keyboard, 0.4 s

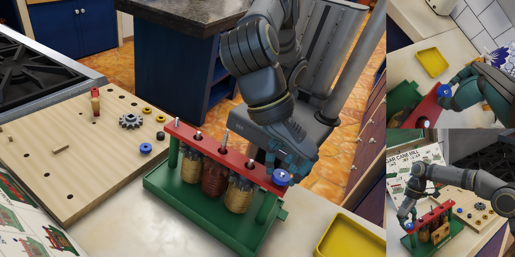R 186 308 296, 0 100 0, 85 0 -53, 15, tips 14 19 104, 12 55 106, 5 38 53. Base. Camera 471, 7 61 79, 99 -11 0

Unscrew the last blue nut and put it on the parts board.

> d1 f1 q5 x15
